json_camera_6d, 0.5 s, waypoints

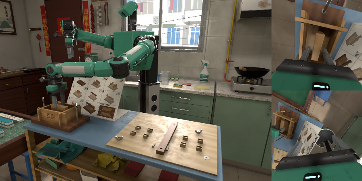R -467 -248 1268, -1 96 27, -21 -27 94, 110. L -451 79 1039, 0 96 27, 38 -25 89, 46. Base. Camera 476, 0 -96 -27
{"right": {"position": [-0.467, -0.248, 1.268], "rotation": [-0.978, 0.048, -0.201, -0.206, -0.269, 0.941], "gripper": 0.110}, "left": {"position": [-0.451, 0.079, 1.039], "rotation": [-0.925, -0.100, 0.366, 0.379, -0.251, 0.891], "gripper": 0.046}, "base": [0.000, 0.000, 0.000]}

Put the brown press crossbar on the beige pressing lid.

{"right": {"position": [-0.466, -0.248, 1.268], "rotation": [-0.978, 0.047, -0.201, -0.206, -0.269, 0.941], "gripper": 0.110}, "left": {"position": [-0.390, 0.024, 1.006], "rotation": [-0.992, -0.036, 0.125, 0.130, -0.268, 0.955], "gripper": 0.050}, "base": [0.000, 0.000, 0.000]}
